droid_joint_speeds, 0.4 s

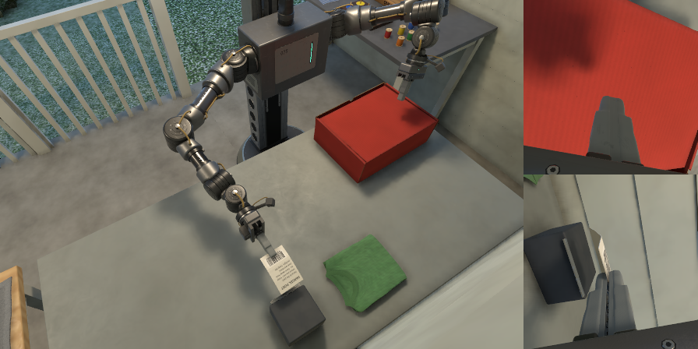R joints 81 64 -96 80 10 -15 -1, 767 -532 923, 100 1 -7, 7 0 100, 0. L joints 114 42 -84 107 -79 19 -15, 539 195 983, 23 -37 -90, 0 -92 38, 0. Torso joints 549. Base. Camera 1047 -690 1777, -51 27 -82, 52 85 -5

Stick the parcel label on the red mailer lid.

[0.19, 0.24, -0.09, 0.44, -0.09, 0.21, -0.02, 0.99, 0.00, 0.00, 0.00, 0.00, 0.00, 0.00, 0.00, 1.00, 0.000, 0.000, 0.000, 0.000]
